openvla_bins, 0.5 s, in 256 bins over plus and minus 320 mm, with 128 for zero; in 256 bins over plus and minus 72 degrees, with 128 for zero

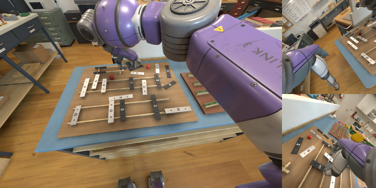R -57 -123 479, 0 62 79, 99 -10 8, 16, tips 17 25 106, 17 68 108, 6 44 74, -10 40 66. L -475 1 189, 0 62 79, 14 78 -61, 96, tips 15 12 123, 21 -106 124, 4 -106 125, -13 -107 122. Base. Head -8 52. Camera 412, 0 -62 -79

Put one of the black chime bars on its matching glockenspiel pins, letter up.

128 143 148 128 127 129 40 128 128 128 128 128 128 128 128 128 128 128 128 128 128 128 128 128 128 255 128 128 128 128 128 128 128 128 128 128 128 128 128 128 128 128 128
